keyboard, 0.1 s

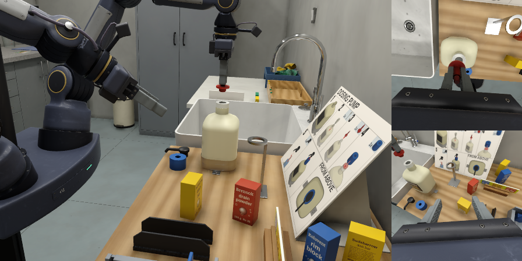R -81 185 669, 75 60 26, 32 1 -95, 66. L 88 181 965, 0 100 1, -18 1 -98, 14. Base. Camera 454, 1 34 94, 100 -3 0

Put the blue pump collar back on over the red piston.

R> s1 L> f8 x14
